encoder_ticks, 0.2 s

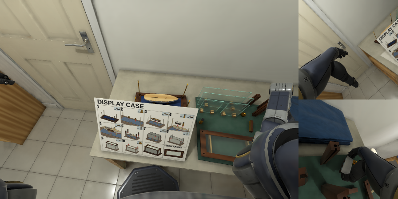R joints 69 47 -35 43 -12 -92 100, 273 -699 852, 0 0 -100, -83 -56 0, 58, tips 15 10 124, 24 84 126, 6 83 125, -10 42 56, -22 41 52. L joints 93 67 -45 102 98 -94 -27, 382 406 1193, 18 -11 -98, -85 49 -21, 96, tips 15 12 123, 21 -106 124, 4 -106 125, -13 -107 122, -28 -104 102. Torso joints 660. Base. Head -9 56. Camera 102 -11 1509, 54 -8 -83, -15 -99 0
2839,2586,1654,2542,1916,1003,3188,58,15,10,124,24,84,126,6,83,125,-10,42,56,-22,41,52,3108,2809,1541,3207,3166,976,1744,96,15,12,123,21,-106,124,4,-106,125,-13,-107,122,-28,-104,102,660,0,0,2048,1951,2691

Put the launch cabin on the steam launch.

2842,2587,1655,2558,1915,990,3180,44,16,19,124,24,80,126,6,78,125,-10,42,56,-21,42,51,3108,2809,1541,3207,3167,976,1744,96,15,12,123,21,-106,124,4,-106,125,-13,-107,122,-28,-104,102,660,0,0,2048,1951,2691
